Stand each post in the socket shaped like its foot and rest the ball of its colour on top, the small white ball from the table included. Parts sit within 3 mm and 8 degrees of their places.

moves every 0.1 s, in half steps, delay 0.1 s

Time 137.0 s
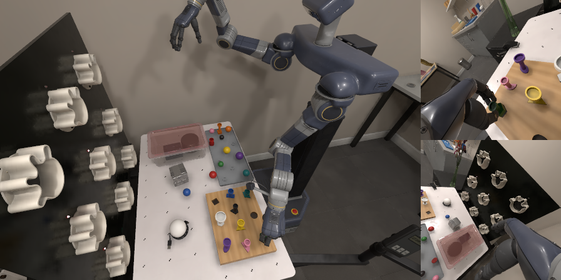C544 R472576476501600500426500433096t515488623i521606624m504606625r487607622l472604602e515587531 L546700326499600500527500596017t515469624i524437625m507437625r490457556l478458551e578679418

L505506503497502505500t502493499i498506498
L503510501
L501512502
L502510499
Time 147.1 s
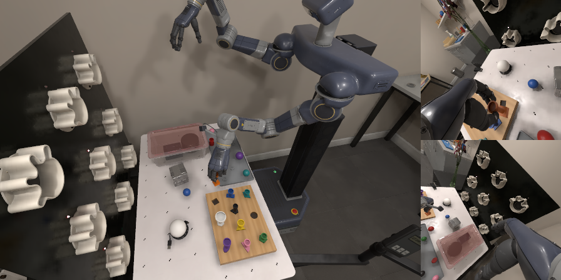C544 R472576476501600500426500433096t515488623i521606624m504606625r487607622l472604602e516587531 L498679378500600500535500594022t515472624i524436626m506436625r490458557l478459552e565666439

L500552454
L502546480500498500500
L503534495
L500520500
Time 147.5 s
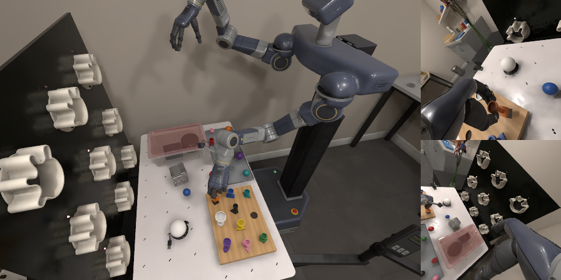C544 R472576476501600500426500433096t515488623i521606624m504606625r487607622l472604602e516587531 L498689366500600500533500594022t515472624i524436626m506436625r490458557l478459552e565668435

L501510502
hold
hold
L502498499
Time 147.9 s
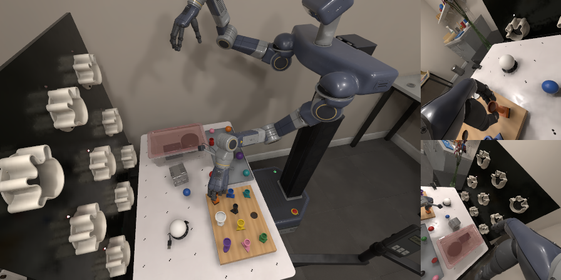C544 R472576476501600500426500433096t515488623i521606624m504606625r487607622l472604602e516587531 L498692366500600500533500595022t515472624i524436626m506436625r490458557l478459552e567669434

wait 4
L503500501
hold
hold
L502498499
hold
hold
L503502501499496503500
L503504501497494505500
L504506501497496503500
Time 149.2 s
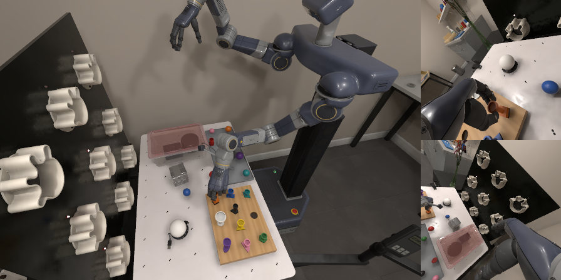C544 R472576476501600500426500433096t515488623i521606624m504606625r487607622l472604602e516587531 L498693367499600500531500595022t515472624i524436626m506436625r490458557l478459552e567669434

L504508499
L504510499
L502512499
L502510499
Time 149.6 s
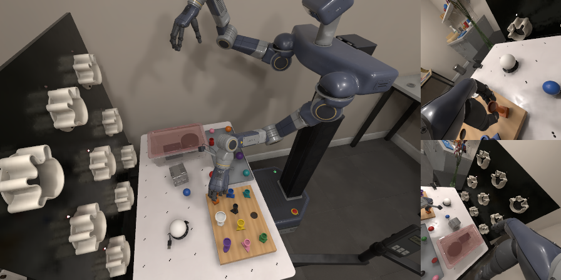C544 R472576476501600500426500433096t515488623i521606624m504606625r487607622l472604602e516587531 L498695367498600498530502595022t515472624i524436626m506436625r490458557l478459552e569671434

L502510499
L503510501
L503508501
hold
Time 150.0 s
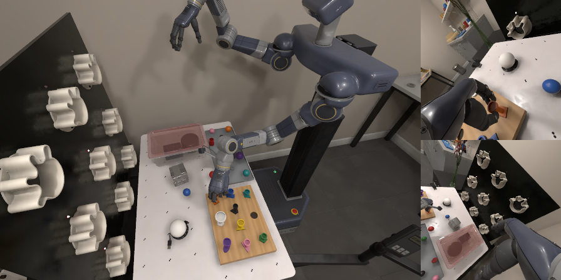C544 R472576476501600500426500433096t515488623i521606624m504606625r487607622l472604602e515587531 L498697367498600498530502595022t515472624i524436626m506436625r490458557l478459552e570671434

hold
hold
L502504499
L502506499
hold
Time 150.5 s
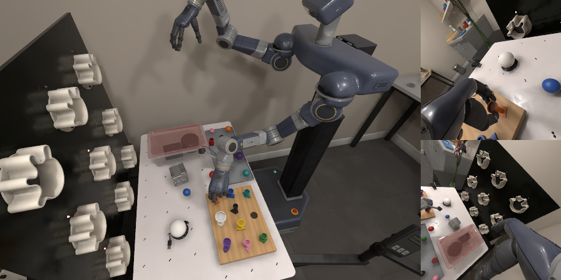C544 R472576476501600500426500433096t515488623i521606624m504606625r487607622l472604602e515587531 L498698367498600498530502595021t515472624i524436625m506436625r490458557l478459552e570672434

L502498499i499505499
hold
Lr500499499
hold
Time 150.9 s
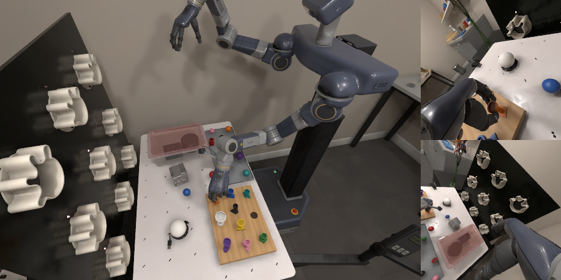C544 R472576476501600500426500433096t515488623i521606624m504606625r487607622l472604602e515587531 L498697367498600498530502595021t515472624i523436626m506436625r490458557l478459552e570671434

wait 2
L502502499t501495499i500503499m500503499
Lt500499500i500501500m500501500
Lt500501500i500499500m500499500
L503498501t500502500i500497500m500497500
L503490501t500503500i500496500m500496500
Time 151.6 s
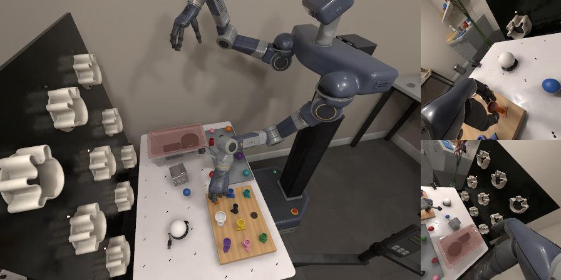C544 R472576476501600500426500433096t515488623i521606624m504606625r487607622l472604602e515587531 L498698367498600498530502595024t515473624i524435626m506435625r490457556l478459551e570672434

L503478503t500505500i500493500m500494500r500501501l500500501
L502460518500496500500t500505500i500493500m500493500r500502503
L500448540500494500500m500495500r500503504l501502505
L498450568500492500500m500498500r500501506l501501504
